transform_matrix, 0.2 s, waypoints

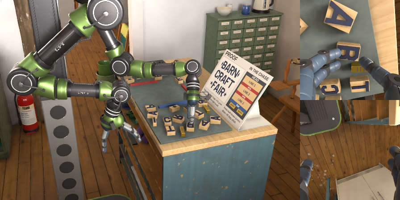R 108 -227 96, 27 -3 -96, 96 -11 27, 126, tips 0 -75 146, 12 74 147, -12 74 147. L 478 -98 71, 0 0 -100, -38 -93 0, 31, tips 0 24 146, 12 -23 147, -12 -23 147. Base. Camera -111 -1318 876, 27 84 -47, 95 -30 -1
right matrix: 0.117 0.956 0.268 0.108 0.993 -0.113 -0.031 -0.227 0.001 0.270 -0.963 0.096; gripper: 0.126; thumb: 0.000 -0.075 0.146; index: 0.012 0.074 0.147; middle: -0.012 0.074 0.147
left matrix: 0.926 -0.378 -0.001 0.478 -0.378 -0.926 0.002 -0.098 -0.002 -0.002 -1.000 0.071; gripper: 0.031; thumb: 0.000 0.024 0.146; index: 0.012 -0.023 0.147; middle: -0.012 -0.023 0.147
base: 0.000 0.000 0.000

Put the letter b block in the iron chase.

right matrix: 0.117 0.956 0.268 0.108 0.993 -0.113 -0.031 -0.226 0.001 0.270 -0.963 0.096
left matrix: 0.920 -0.391 -0.002 0.476 -0.391 -0.920 0.003 -0.092 -0.003 -0.002 -1.000 0.061; gripper: 0.059; thumb: 0.000 0.039 0.145; index: 0.012 -0.037 0.147; middle: -0.012 -0.037 0.147
